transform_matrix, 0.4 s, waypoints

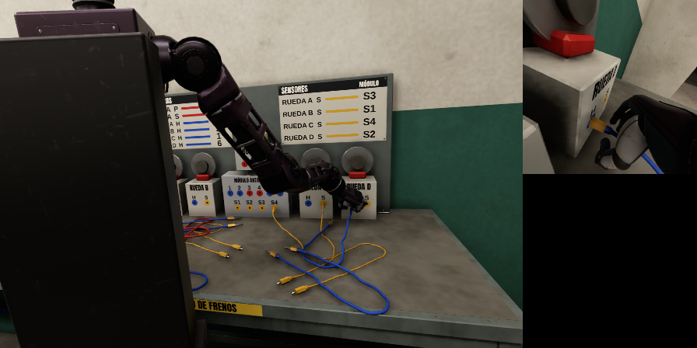R 387 -615 48, 39 -14 -91, -34 -94 0, 15, tips 14 20 91, 14 58 92, 5 36 62, -8 34 54, -18 33 50. Base. Camera -543 -204 423, 97 -11 -22, -13 -99 -7
matrix: 0.857 -0.338 0.389 0.387 -0.309 -0.941 -0.138 -0.615 0.412 -0.002 -0.911 0.048; gripper: 0.015; thumb: 0.014 0.020 0.091; index: 0.014 0.058 0.092; middle: 0.005 0.036 0.062; ring: -0.008 0.034 0.054; little: -0.018 0.033 0.050
base: 0.000 0.000 0.000

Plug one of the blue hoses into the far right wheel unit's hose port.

matrix: 0.857 -0.338 0.389 0.380 -0.309 -0.941 -0.138 -0.611 0.412 -0.002 -0.911 0.065; gripper: 0.014; middle: 0.005 0.037 0.062; ring: -0.008 0.034 0.055; little: -0.018 0.033 0.049
